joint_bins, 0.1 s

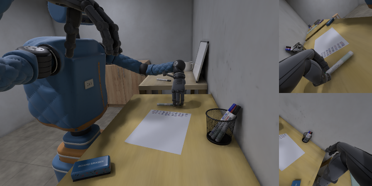R joints 80 70 -14 124 86 -115 41, 424 -381 1096, 0 0 -100, 100 0 0, 96, tips 17 -13 122, 29 106 124, 6 107 125, -18 107 121. L joints 67 26 -52 78 86 -76 -53, 587 98 768, 0 -5 -100, -1 100 -5, 8, tips 17 -30 124, 24 -56 124, 6 -55 124, -13 -51 121. Torso joints 230. Camera 615 -683 1100, -27 91 -32, 96 26 -9

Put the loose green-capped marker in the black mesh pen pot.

128 128 128 128 128 128 128 255 128 128 128 128 128 128 128 128 128 128 128 128 128 128 128 128 128 128 128 0 128 128 128 128 128 128 128 128 128 128 128 128 128
